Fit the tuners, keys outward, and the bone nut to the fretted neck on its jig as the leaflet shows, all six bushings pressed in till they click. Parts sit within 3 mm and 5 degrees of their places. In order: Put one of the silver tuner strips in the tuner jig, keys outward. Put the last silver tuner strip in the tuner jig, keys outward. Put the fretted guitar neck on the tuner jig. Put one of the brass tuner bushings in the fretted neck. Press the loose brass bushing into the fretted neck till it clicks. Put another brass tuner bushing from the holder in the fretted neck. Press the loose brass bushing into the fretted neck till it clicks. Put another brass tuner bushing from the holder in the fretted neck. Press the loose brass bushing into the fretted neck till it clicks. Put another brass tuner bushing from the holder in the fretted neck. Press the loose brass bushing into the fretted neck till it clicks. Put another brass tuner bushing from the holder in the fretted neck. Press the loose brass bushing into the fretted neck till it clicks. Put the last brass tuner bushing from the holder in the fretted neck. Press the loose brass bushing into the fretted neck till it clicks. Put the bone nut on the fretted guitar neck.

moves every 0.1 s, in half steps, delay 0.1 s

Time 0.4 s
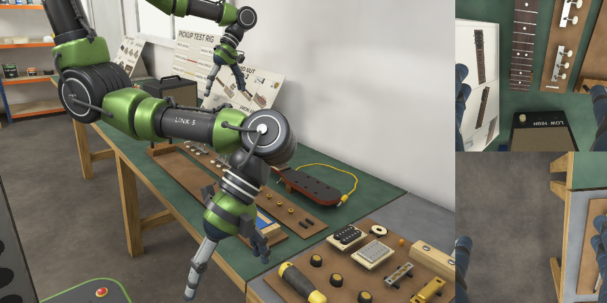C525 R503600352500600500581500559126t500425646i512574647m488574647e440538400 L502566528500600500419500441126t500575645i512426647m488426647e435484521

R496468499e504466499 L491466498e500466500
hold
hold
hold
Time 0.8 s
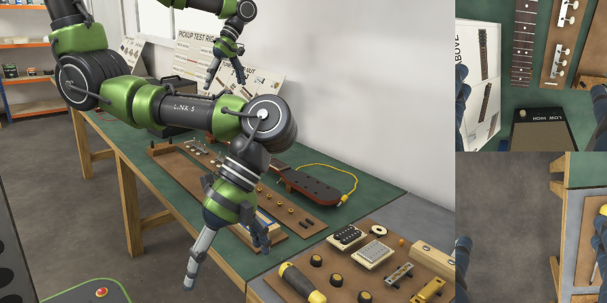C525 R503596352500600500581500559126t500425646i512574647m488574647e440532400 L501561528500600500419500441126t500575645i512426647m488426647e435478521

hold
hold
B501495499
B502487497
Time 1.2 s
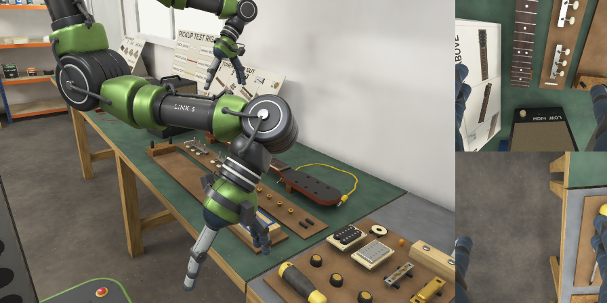C525 R503596352500600500581500559126t500425646i512574647m488574647e440532400 L502562528500600500419500441126t500575645i512426647m488426647e435478521

B503476495
R503502495 B503467493
B504458492
R504504493 B505452490
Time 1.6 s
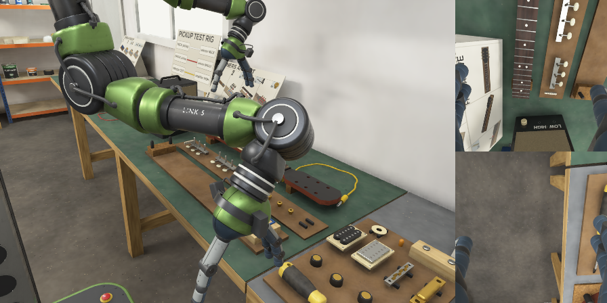C525 R509595342500600500582500558126t500425646i512574647m488574647e445532393 L510561519500600500418500442126t500575645i512426647m488426647e442478513

B506448489
B506446489
B506446489
B506448489
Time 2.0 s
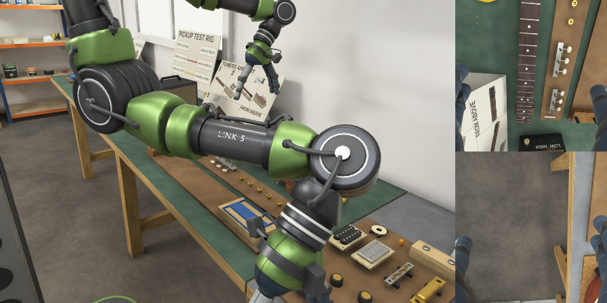C525 R522596320500600500584500555126t500425646i512574647m488574647e459532374 L528562496500600500416500445126t500575645i512426647m488426647e460478494

B506452490
B505458492
B504466493
B503475495
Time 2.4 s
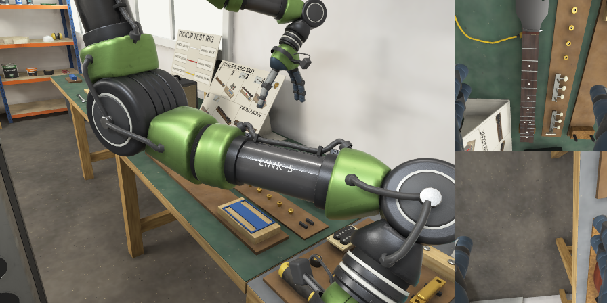C525 R531596301500600501585500553126t500425646i512574647m488574647e470532356 L543562476500600500415500447126t500575645i512426647m488426647e475478476

B501485497
hold
hold
hold
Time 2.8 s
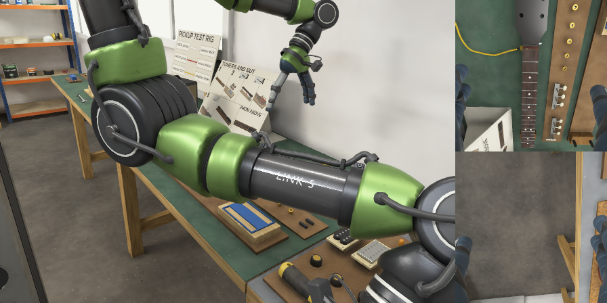C525 R534596296500600501586500552126t500425646i512574647m488574647e474532349 L547562471500600500415500448126t500575645i512426647m488426647e480478470

hold
hold
hold
hold
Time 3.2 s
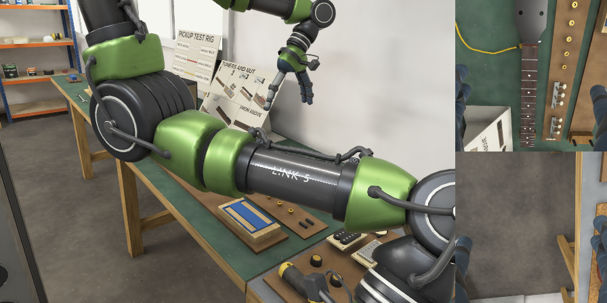C525 R533595296500600500585500552126t500425646i512574647m488574647e474532349 L546561472500600500415500448126t500575645i512426647m488426647e480478469

hold
hold
R517494510497512488500 L494510516501498494500t500498500i500502500m500502500
R539492517494524475500 L496528528502498489500t500490500i500510500m500510500
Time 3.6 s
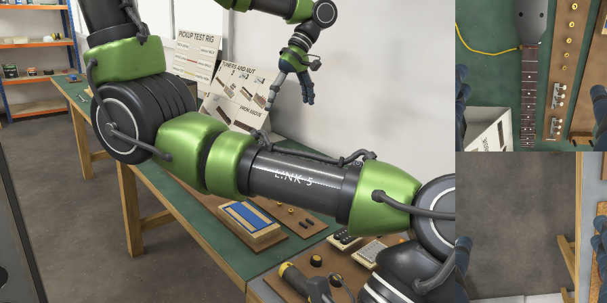C525 R534595296500600500586500552126t500425646i512574647m488574647e474532349 L547561471500600500415500448126t500575645i512426647m488426647e480478469

R564492526491538461500 L497548546504496483500t500488500i500512500m500512500
R574490534491550453500 L494560563505496478500t500489500i500511500m500511500
R577488539492558450500 L474570574506496480500t500489500i500511500m500511500
R572484543497562451500 L459572578506498484500t500489500i500511500m500511500
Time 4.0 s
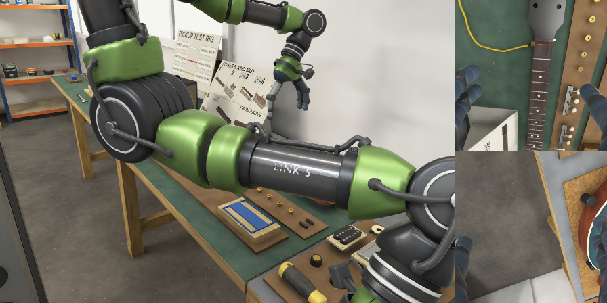C525 R545594300522597492593481530126t500425646i512574647m488574647e474532351 L547570480510599502416510446106t500562646i512439647m488439647e475486472

R564484544501564454500 L441572580505498488500t500489500i500511500m500511500
R556486544506568457500 L432570578506498490500t500489500i500511500m500511500
R546488545510570463500 L423566574504498493500t500489500i500511500m500511500
R540490546513572466500 L416560571504498493500t500489500i500511500m500511500
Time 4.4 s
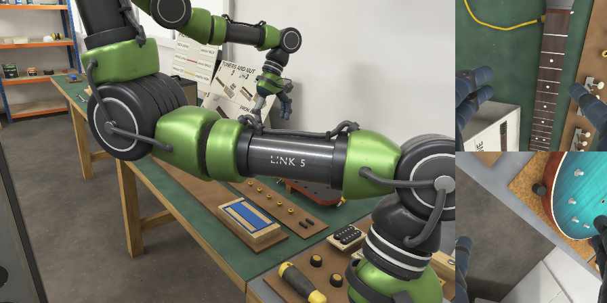C525 R558592308541589479590456493126t500425646i512574647m488574647e472533353 L538583494517598506418517446078t500548646i512453647m488453647e464502477

R530492548518572471500 L409556569505498495500t500489500i500512500m500512500
R521494553521572475500 L405554566505498495500t500489500i500512500m500512500
R511494557524572480500 L399552561505498497500t500488500i500512500m500512500
R503498563527572485500 L396550556t500488500i500512500m500512500
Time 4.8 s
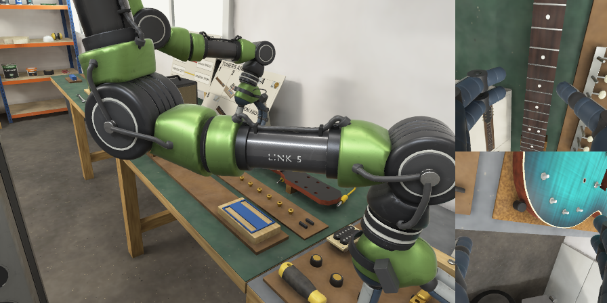C525 R563591316545584468569445452126t500425646i512574647m488574647e470534356 L523593506520598508419521445051t500535646i512467647m488467647e449515479

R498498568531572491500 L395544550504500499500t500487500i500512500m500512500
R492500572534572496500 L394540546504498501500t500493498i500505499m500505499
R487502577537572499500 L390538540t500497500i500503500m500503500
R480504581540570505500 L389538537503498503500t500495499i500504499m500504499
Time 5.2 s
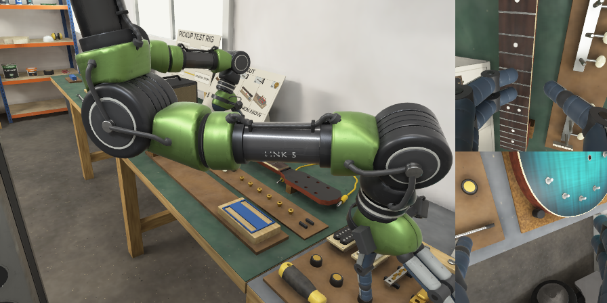C525 R563591328534588466537454419126t500425646i512574647m488574647e468534358 L505601515520597510420523445027t500522645i512478647m488478647e434524479

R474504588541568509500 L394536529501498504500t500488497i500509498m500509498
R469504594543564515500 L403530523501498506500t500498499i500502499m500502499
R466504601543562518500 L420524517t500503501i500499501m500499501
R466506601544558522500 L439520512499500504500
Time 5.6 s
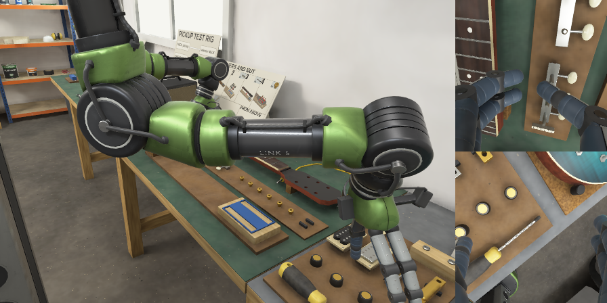C525 R559592344517596478502478403126t500425646i512574647m488574647e466535359 L487607520518598511420521444016t500516644i512483645m488483645e422530476

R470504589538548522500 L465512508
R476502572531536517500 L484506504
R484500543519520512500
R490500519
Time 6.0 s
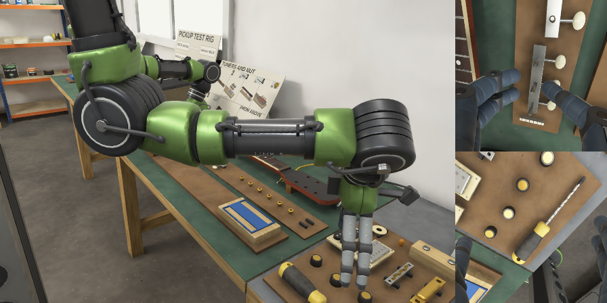C525 R554593360501600497476497403126t500425646i512574647m488574647e464535360 L481609521517598510419520444023t500520645i512480647m488480647e418531475

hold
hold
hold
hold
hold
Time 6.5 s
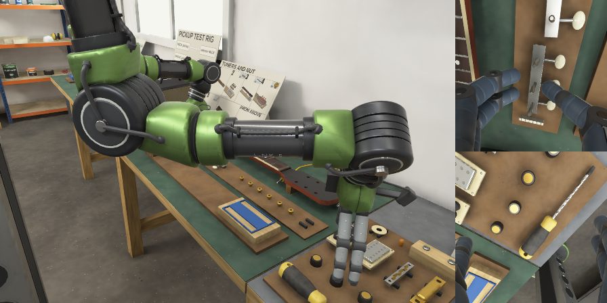C525 R553593361500600500474499403126t500425646i512574647m488574647e464535361 L481610521516598511419520444023t500520645i512480647m488480647e418531475

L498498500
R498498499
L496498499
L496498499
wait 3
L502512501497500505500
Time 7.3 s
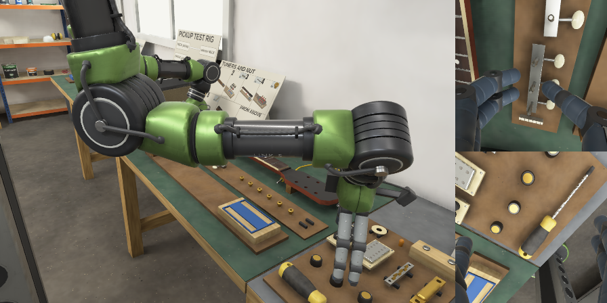C525 R553593361500600499474499403126t500425646i512574647m488574647e464535361 L481609521516598511419520444023t500520645i512480647m488480647e418531475

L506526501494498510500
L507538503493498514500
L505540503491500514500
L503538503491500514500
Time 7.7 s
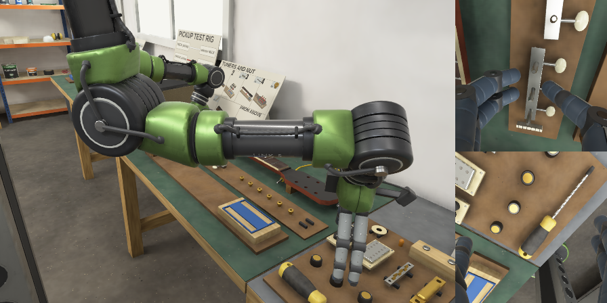C525 R553593361500600499474499403126t500425646i512574647m488574647e464535361 L482614522510599508419513443023t500520645i512480647m488480647e423529479

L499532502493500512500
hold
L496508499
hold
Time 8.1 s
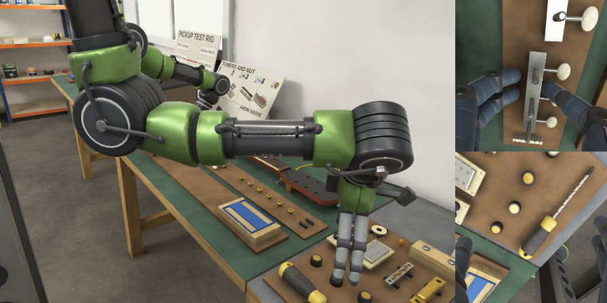C525 R553593361500600499474499403126t500425646i512574647m488574647e464535361 L482619522504600504418505443023t500521645i512480647m488480647e431524484

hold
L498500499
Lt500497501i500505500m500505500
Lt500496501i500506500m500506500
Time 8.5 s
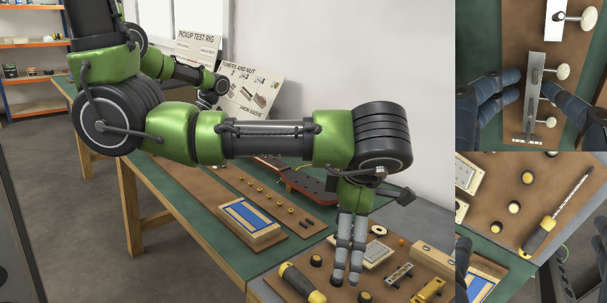C525 R553593361500600500474499403126t500425646i512574647m488574647e464535361 L482619522504600504418505443022t500520645i512480647m488480647e431524485

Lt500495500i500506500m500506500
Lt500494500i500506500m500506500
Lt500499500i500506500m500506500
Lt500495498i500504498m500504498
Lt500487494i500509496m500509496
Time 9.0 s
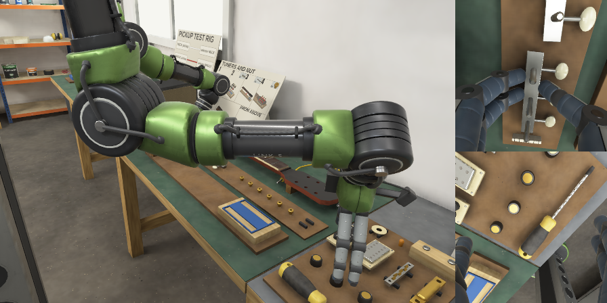C525 R553593361500600500474499403126t500425646i512574647m488574647e464535361 L482619522504600504418505443013t500517646i512486648m488486648e431524485

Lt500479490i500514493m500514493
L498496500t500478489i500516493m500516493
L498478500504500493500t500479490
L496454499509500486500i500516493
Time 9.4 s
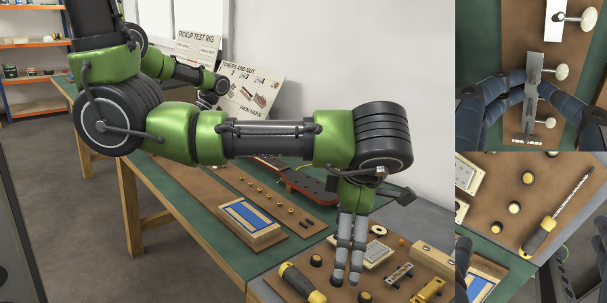C525 R553593361500600499474499403126t500425646i512574647m488574647e464535361 L482620522504600504418505443010t500515645i512487647m488487647e431524485

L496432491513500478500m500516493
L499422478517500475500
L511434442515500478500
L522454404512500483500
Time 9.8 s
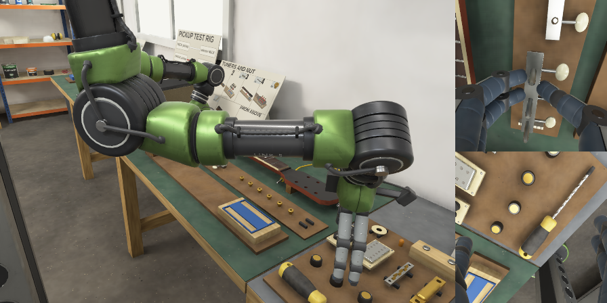C525 R553593361500600499474499403126t500425646i512574647m488574647e464535361 L482610521515598510419518443010t500515645i512487647m488487647e420530476

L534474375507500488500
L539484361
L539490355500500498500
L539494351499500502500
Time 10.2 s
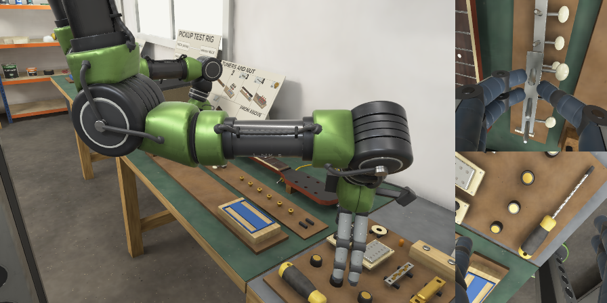C525 R553593361500600499474499403126t500425646i512574647m488574647e464535361 L487604502523596517421528445010t500515645i512487647m488487647e411534466

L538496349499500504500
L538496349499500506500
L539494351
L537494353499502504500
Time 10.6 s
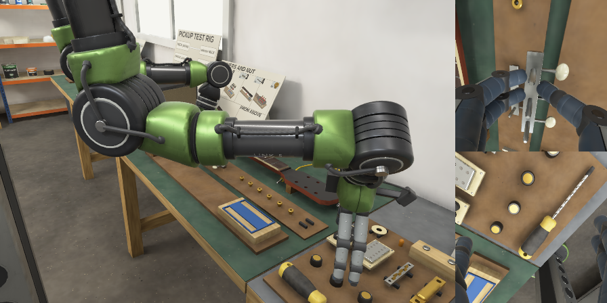C525 R553593361500600499474499403126t500425646i512574647m488574647e464535361 L494603476520596517421527445010t500515645i512487647m488487647e412534461

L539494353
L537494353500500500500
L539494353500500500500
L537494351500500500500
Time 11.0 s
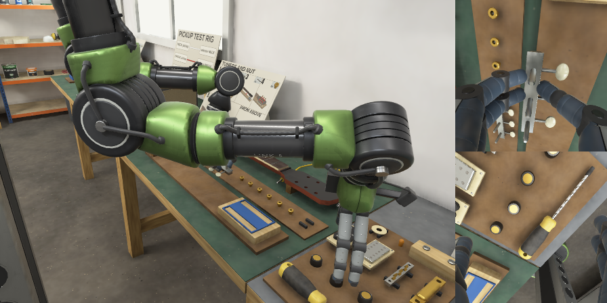C525 R553593361500600499474499403126t500425646i512574647m488574647e464535361 L501602450519597518420525445010t500515645i512487647m488487647e419532456

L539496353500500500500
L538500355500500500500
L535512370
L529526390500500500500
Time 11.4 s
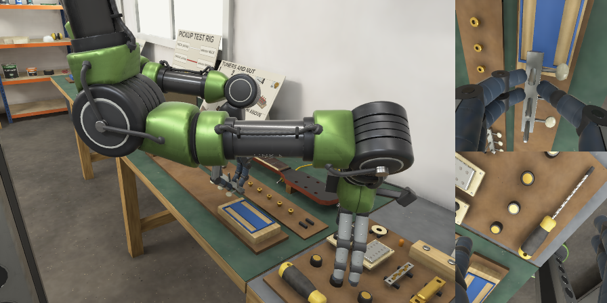C525 R553593361500600499474499403126t500425646i512574647m488574647e464535361 L508602425518596519420526445010t500515645i512487647m488487647e430528447

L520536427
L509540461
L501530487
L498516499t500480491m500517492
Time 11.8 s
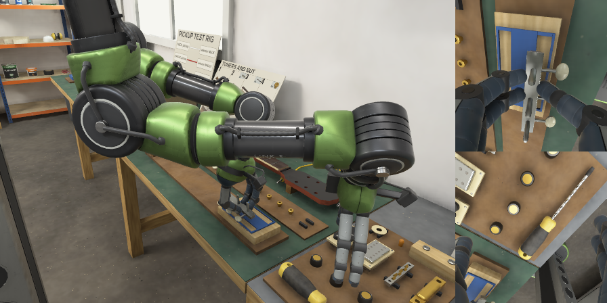C525 R553593361500600500474499403126t500425646i512574647m488574647e464535361 L513608409518596520420526446010t500515645i512487647m488487647e440522439

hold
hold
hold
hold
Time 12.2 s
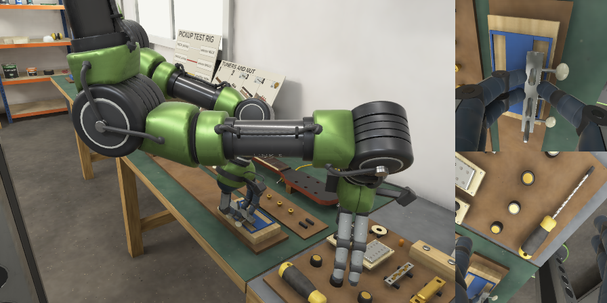C525 R553593361500600499474499403126t500425646i512574647m488574647e464535361 L513610409518596519420526445010t500515645i512487647m488488647e441521438

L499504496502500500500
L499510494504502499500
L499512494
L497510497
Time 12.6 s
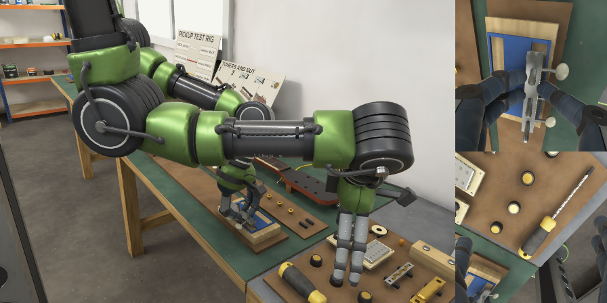C525 R553593361500600500474499403126t500425646i512574647m488574647e464535361 L513611408519596520420527446010t500515645i512487647m488488647e442520438

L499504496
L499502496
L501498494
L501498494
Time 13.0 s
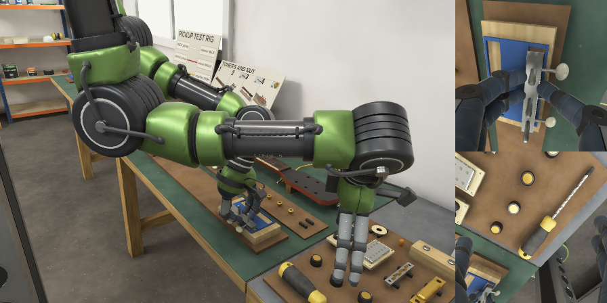C525 R553593361500600500474499403126t500425646i512574647m488574647e464535361 L513613408519596521420527447010t500515645i512487647m488488647e444519436

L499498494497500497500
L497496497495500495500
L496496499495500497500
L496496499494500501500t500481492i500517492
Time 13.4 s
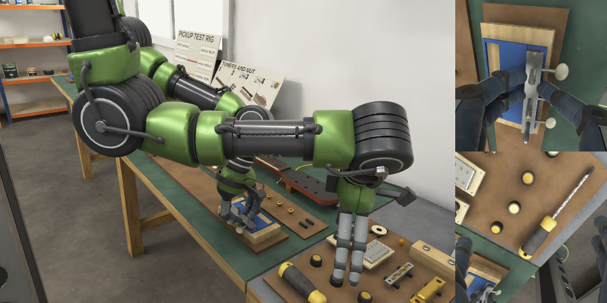C525 R553593361500600499474499403126t500425646i512574647m488574647e464535361 L513613407520596519420527446010t500515645i512487647m488488646e443519437

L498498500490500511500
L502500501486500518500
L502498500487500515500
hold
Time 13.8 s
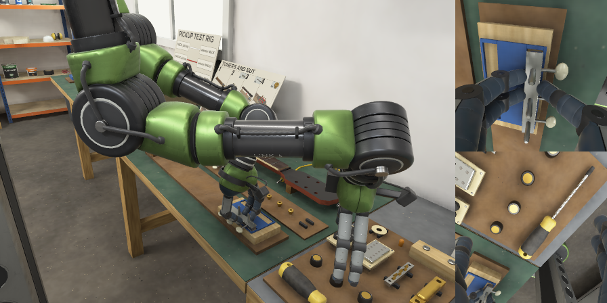C525 R553593361500600500474499403126t500425646i512574647m488574647e464535361 L513613407514598514419519445010t500515645i512487646m488488646e446518437

hold
hold
L497498497t500485494i500513494m500513494
Lt500495498i500505498m500504498
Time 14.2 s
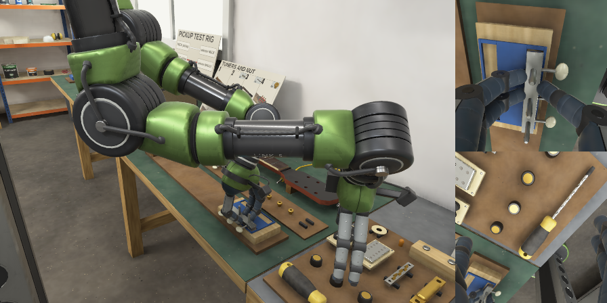C525 R553593361500600499474499403126t500425646i512574647m488574647e464535361 L513613407511599512419516444010t500515645i512487646m488488646e449515437

L498498499t500501500i500499500m500499500
Lt500502500i500498500m500498500
Lt500503500i500497500m500498500
Lt500504500i500497500m500497500
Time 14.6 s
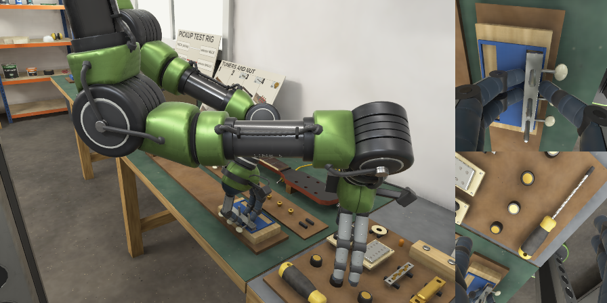C525 R553593361500600500474499403126t500425646i512574647m488574647e464535361 L513613407512599511419516444015t500517645i512485647m488485647e449515437

hold
Lt500501500i500497500m500497500
hold
Lt500501500
L496494501t500501500m500499500
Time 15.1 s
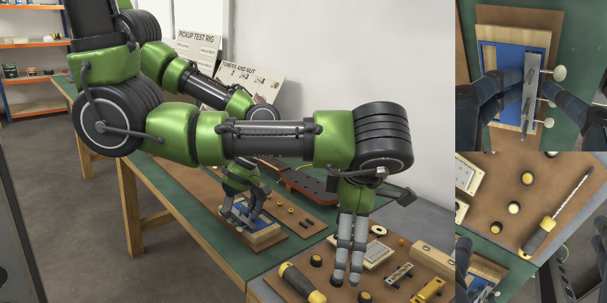C525 R553593361500600499474499403126t500425646i512574647m488574647e464535361 L513613407512599511418516444021t500520645i512481647m488481647e449515437

L498476500
L497452503
L494432510
L491424525
